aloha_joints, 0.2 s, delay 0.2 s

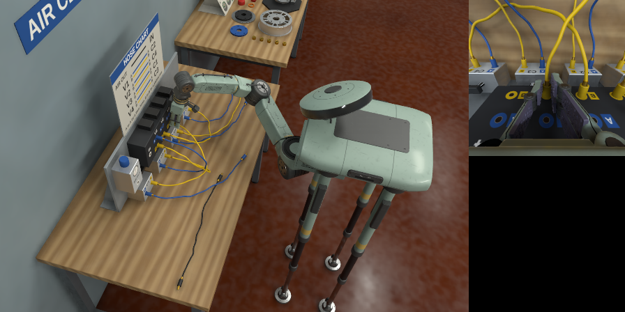R joints 52 109 -67 87 101 -103 40, 773 -43 184, 21 0 -98, -2 100 0, 15. Torso joints 579. Base. Camera 216 1169 1528, 15 -63 -76, -96 -28 4
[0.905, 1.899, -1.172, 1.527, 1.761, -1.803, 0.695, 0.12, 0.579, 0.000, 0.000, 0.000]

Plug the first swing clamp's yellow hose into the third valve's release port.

[0.905, 1.899, -1.173, 1.527, 1.760, -1.802, 0.697, 0.22, 0.579, 0.000, 0.000, 0.000]
